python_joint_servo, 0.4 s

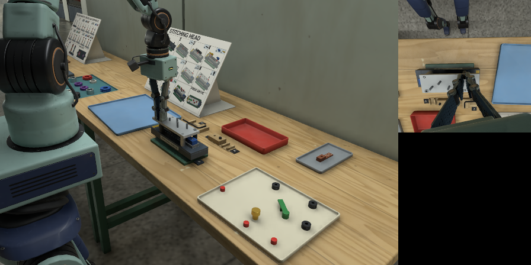R joints -54 28 -38 125 29 36 161, 392 139 106, 0 0 -100, -25 97 0, 8. Torso joints 430. Base. Camera -107 -693 522, 55 71 -45, 79 -61 1
arm.servo_j([-0.936, 0.482, -0.657, 2.181, 0.502, 0.626, 2.808])
arm.gripper.move(0.008)
torso.move(0.430)
base.move(0.000, 0.000, 0.000)

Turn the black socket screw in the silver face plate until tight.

arm.servo_j([-0.937, 0.485, -0.656, 2.175, 0.493, 0.633, 2.801])
arm.gripper.move(0.023)
